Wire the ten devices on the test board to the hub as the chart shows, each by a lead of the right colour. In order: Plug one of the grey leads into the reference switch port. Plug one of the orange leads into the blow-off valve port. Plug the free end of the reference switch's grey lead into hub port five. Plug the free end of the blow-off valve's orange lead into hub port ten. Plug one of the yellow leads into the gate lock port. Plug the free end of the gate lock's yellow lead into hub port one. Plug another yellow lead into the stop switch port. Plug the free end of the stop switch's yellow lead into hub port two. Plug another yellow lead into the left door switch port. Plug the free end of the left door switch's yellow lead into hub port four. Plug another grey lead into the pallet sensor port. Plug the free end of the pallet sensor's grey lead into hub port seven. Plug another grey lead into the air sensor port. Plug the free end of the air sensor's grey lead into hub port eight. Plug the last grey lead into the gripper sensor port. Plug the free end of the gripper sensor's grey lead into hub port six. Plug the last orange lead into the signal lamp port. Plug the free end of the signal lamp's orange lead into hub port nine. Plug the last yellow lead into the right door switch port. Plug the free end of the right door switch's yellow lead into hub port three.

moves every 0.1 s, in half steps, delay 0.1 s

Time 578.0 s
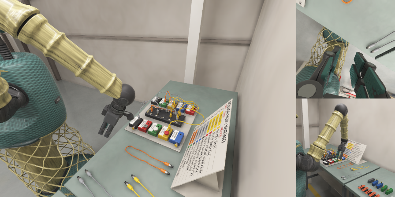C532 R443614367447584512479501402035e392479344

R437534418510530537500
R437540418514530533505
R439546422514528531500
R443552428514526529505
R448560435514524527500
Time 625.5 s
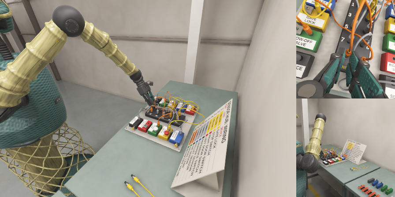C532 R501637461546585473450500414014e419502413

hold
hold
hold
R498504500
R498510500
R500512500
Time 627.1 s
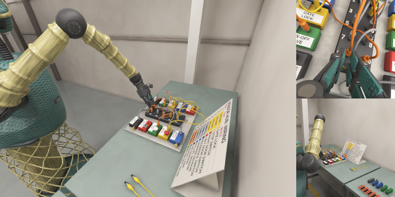C532 R500643461547584473450501414014e420505416

R500522500
R500526500
R500530500
R502502500500500500500
R502500500502500502500
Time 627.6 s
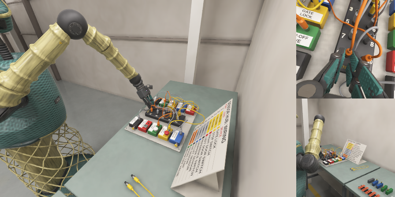C532 R500644461548584473450500414014e419506418

hold
hold
hold
hold
R500500502500500502511
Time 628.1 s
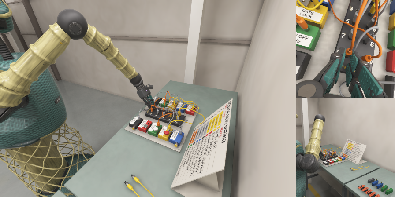C532 R500644461547584473450501414013e420505417

hold
hold
hold
R498498500
R484474507
R469442516e473460488
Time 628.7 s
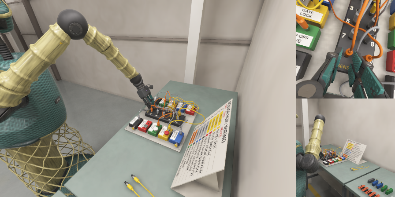C532 R500643461546585473449500414025e419504416

R456416525e461446482
R452410525e455442481
R451408523502500502500e454442477
R453410515502502504500e458446467
R460428475502504506500e468452444
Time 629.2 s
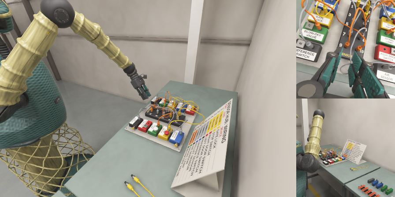C532 R488621467546585474450501414025e407489411

R469454428503504508500e479460419
R479472399505504510500e486466401
R483484391507504512500e491476392
R487488391507504514500e497486384
R489490390507506516500e498494378
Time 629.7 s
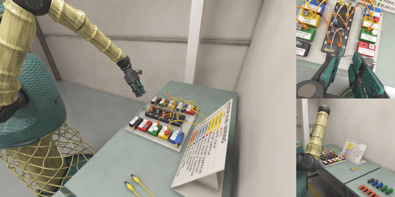C532 R481611446539589477447501415025e402480385

R491494390509506517500e501506368
R493498390511504519500e503516360
R497498390514504523500e502530350
R497498392516504527500e500542348
R501502392518504529500e500556346
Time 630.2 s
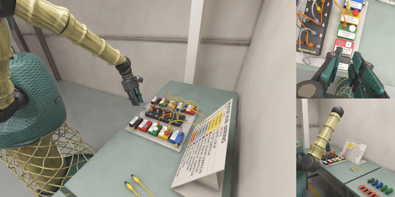C532 R479609417521597486444501417025e402486346

R503504392520504531500e498568350
R503508392524506535500e497580358
R505510393524506537505e496588372
R507512395527504538500e499594386
R507516395529504540508e502596402
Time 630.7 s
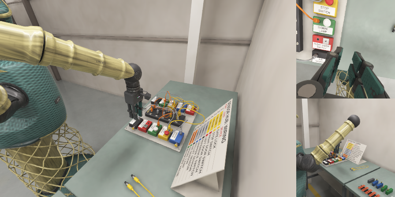C532 R479611390495600505440501420027e400502316

R507522395529504540500e505594420
R507526397531504542505e510594435
R506532399531502542500e515592449
R506536399531502542505e520590463
R506544401531504542500e526592474
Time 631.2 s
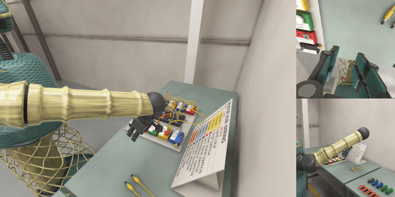C532 R480618359457583535438500422043e402532292

R504550408531504542505
R503560416531502540500
R503568424528502536500
R501568446520502527500
R498564468511500515500e529560510
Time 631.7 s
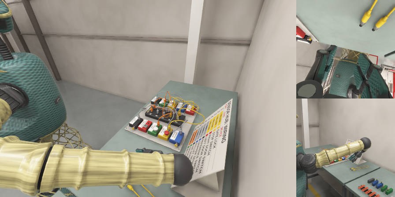C532 R481633336435550556435500424050e411555291

R499542488e516536507
hold
hold
hold
R500528502500502500477
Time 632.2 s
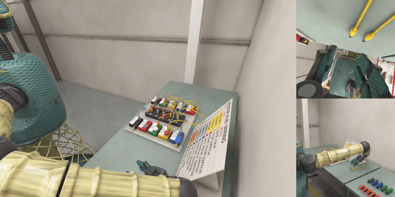C532 R481641333432546558435500424050e412559292

R500554502
R500558500500502502500
R500544500
R498532502
R498520502
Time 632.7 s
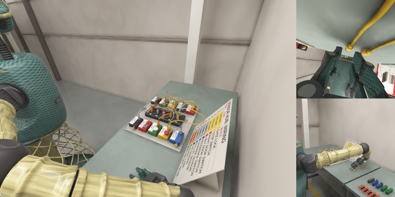C532 R481652333433545559434500425027e416565294

R498510502
hold
R500504500500500500490
R500504500500500500490
R498504502498500500478
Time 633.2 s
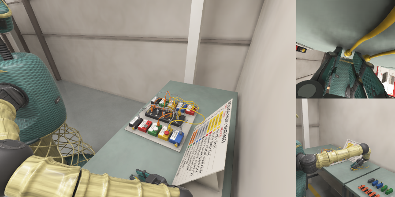C532 R481654333433545559434500425018e416566294

R498502502
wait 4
R498502500500500500500
hold
hold
R498478504496500496500e487484489
R499454510491498491500e475462482
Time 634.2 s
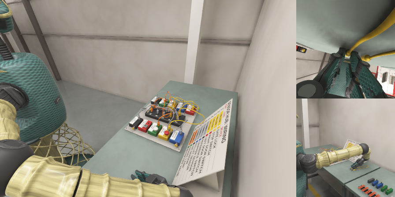C532 R481654333433545559434500425014e416566294

R500430530485496481500
R504422556478496473500
R505428580474496468500
R506438592472494466500e479412511
R508448598472494464500e483416521
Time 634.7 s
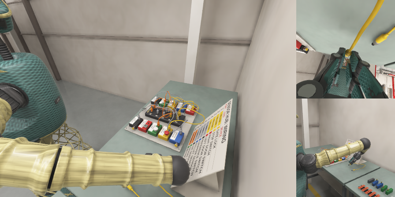C532 R482638344442565548436500423014e409548292

R508456600471494460500e488412533
R505464602471494458500e491410543
R503468606469494458500e495408554
R503474608469494458500e501408570
R505480610471494456500e504404588
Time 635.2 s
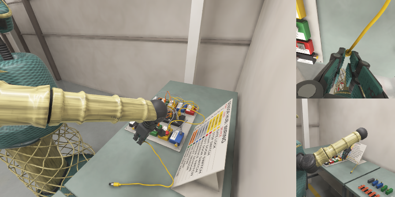C532 R484627373472594520442499419014e407519306

R503486608471494456500e505402606
R503492608471494456500e508406624
R503500610473494456500e516434617
R505508608473494458500e527468602
R509516602475496460500e533480608
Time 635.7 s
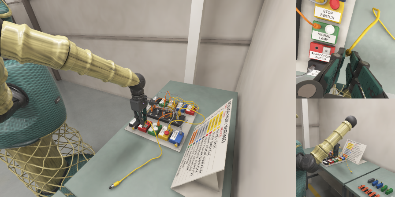C532 R485625400508600495446500416014e410501331

R512526593479496461500e529474632
R513534577484496469500e523480635
R512542557486496477500e521496613
R510544529493498486500
R508540507498500494500
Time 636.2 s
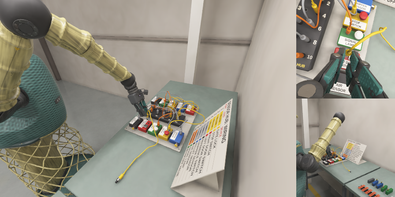C532 R488632422538590478449500414014e417497362

R506524498
R500508498
hold
hold
hold
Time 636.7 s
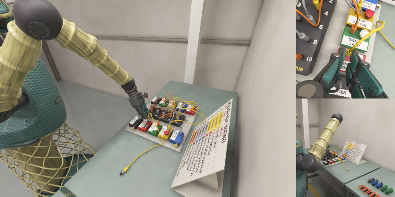C532 R489637423540589477450501414014e420499367

hold
hold
R500500500
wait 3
R498502500
R498506500
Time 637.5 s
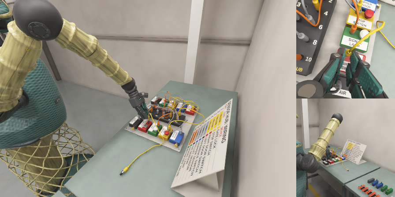C532 R489637423540589477449501414014e420499367

R498510500500500498500
R498510500
R498508500
R500508500
R500510500
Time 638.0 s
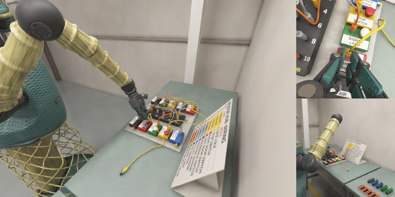C532 R489640423541588477450501414014e421500369

R500512500e508510499
R500512500
R500516500
R500516500500500502500
R500520500
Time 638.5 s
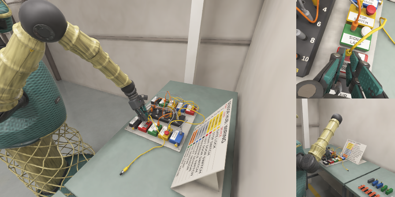C532 R489642423541588477449501414014e422501370

R500524500
R500524500
R502500500500500500500
R500500500500500502500
hold
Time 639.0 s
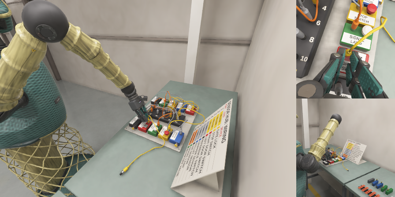C532 R489643423542588476449501414014e422501371

hold
hold
hold
R500504500502500502500
R500506500
R500508500
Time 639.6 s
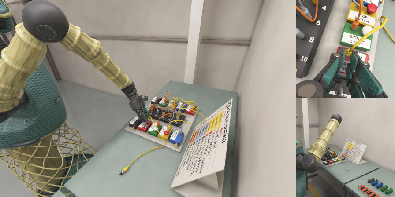C532 R489643423541588477449501414014e422501370

hold
hold
R500500500500500500500
hold
hold
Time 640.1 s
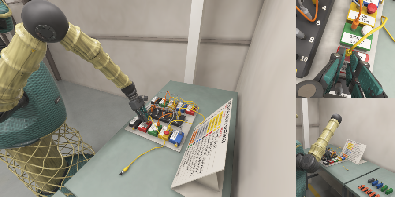C532 R489643423541588477449501414014e422501371

hold
R500500500500500500511
hold
hold
hold
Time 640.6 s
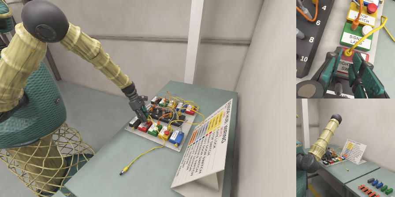C532 R489643423541588477449501414025e422501371

R494488504
R481462511500500502500
R467432518e465458486
R459412523e453448483
R457404521502496504500e448450467
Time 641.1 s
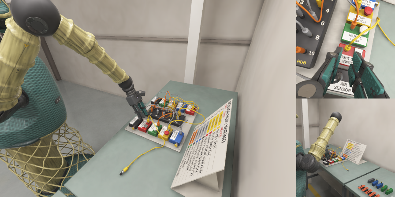C532 R483630426540589477449501414025e415493369

R459402517507486514500e451464427
R465412492510476523500e455480395
R475440448512468531500e454490379
R480466415512464537500e458502378
R488482405513462539500e472524378
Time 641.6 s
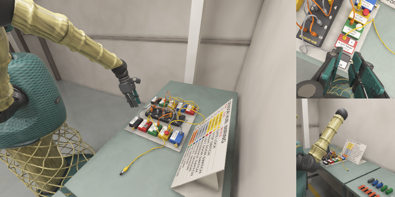C532 R474611419524597492470500405025e402487343

R492494404509462542500
R496502408505462542500
R498508412503462542500
R499510416501462542500e524572436
R497514420497462542505e530564462
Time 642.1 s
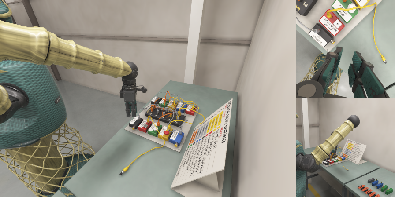C532 R473611397491600500501500400025e402500320

R499518422493462541500e533552486
R499522424489462541507e538542504
R497524426487462541500e541536517
R493526428484462539505e542530527
R492532430480462537500e540528531
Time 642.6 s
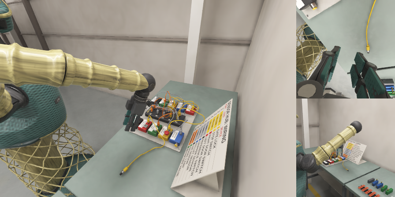C532 R471616376458589484536500407038e410513315

R489538429478462535505e542528535
R489544429476462536500
R488552431474462534505e542508567
R484562431472462532500e546498591
R484566441474466526500
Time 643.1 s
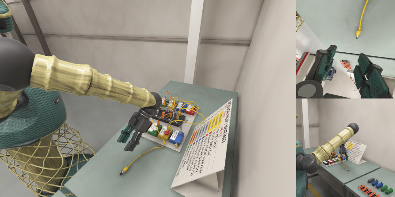C532 R468629355443563448568500426050e423519330

R489566459481476517500
R494558474489486509500
R497532488
hold
R498498502
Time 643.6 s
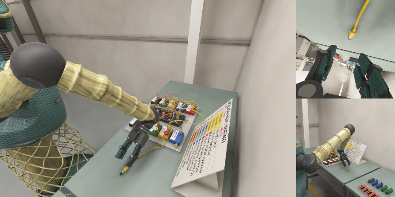C532 R466640349445553436576500435050e429524337

hold
R500512500498500500477
R500536502e516530507
R500554502496502502500e522542507
R502554500
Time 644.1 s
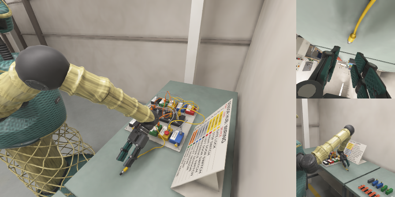C532 R466645350444552435576499435028e430527338

R500542500
R498528502
R498514502
R500508502
R500504500502500500473
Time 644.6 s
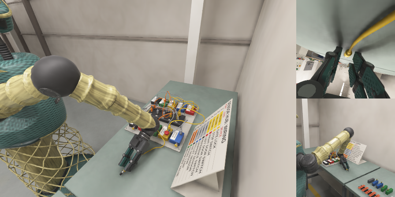C532 R466654349444551435575499434027e435534340

hold
R500504500500500498500
hold
hold
hold
hold
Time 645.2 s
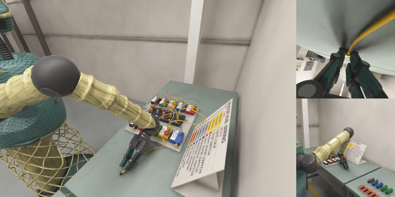C532 R466654349444551435575499434014e434534340

hold
R500478500504504498500
R502450500506510496500e476468471
R508418501509522491500e461454454
R512404505511532487500e455450449
R521396513513536483500e451448453
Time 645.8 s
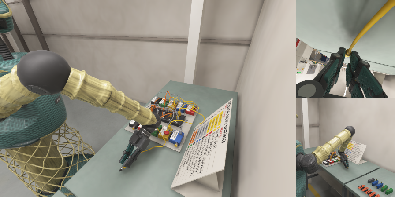C532 R467644349441556442570499428014e430528335

R527396522513540481500e453452459
R532398530513542481500e458458467
R534400536513544479500e460460475
R537406544510548475500e463462480
R539410550508548473500e465462486
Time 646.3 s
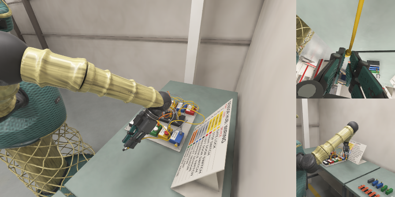C532 R475617355437573472539499408014e417515325

R540416556506548474500e468462494
R540424560504548474500e470462502
R540434564500548472500e473460510
R542438567498550470500
R543446571496550472500
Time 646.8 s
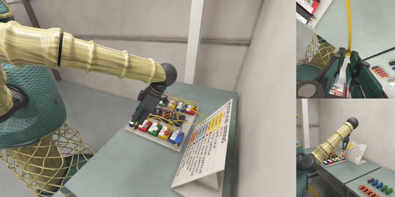C532 R487594372454589503490498400014e408502326

R543452575494548472500
R545462581490548473500
R545470583488548473500e488456565
R546478587486548473500e493458579
R548486589484548475500e498460598
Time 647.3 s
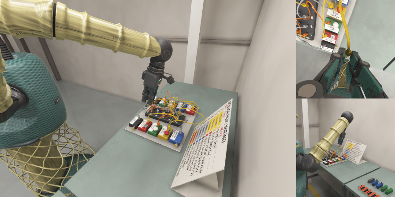C532 R499583392481598510448498415014e405490342

R552496593482548477500e506466620
R554508595481548479500e511476636
R554518595477548479500e517490647
R556528591475548482500e522508657
R556540589475546484500e528528659
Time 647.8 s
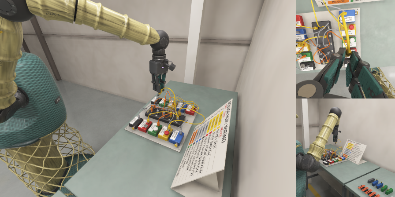C532 R513583416501600495416498446014e409486378

R556548585475544488500
R553560579475542490500
R551568573475540492500
R548576565474540494500
R546584557474540496500e555624603
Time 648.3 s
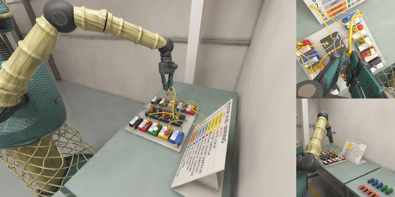C532 R527597437503596473401499484014e421506415

R541592547476538498500e562636566
R536596534478536499500e561648550
R527596518478532499500e551646543
R519596509480530501500
R510586501484524501500
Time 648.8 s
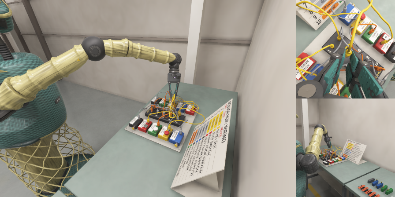C532 R536618447492589456401499515014e433536427

R503572492490514501500
R497556488
R495542492
R498528498
hold
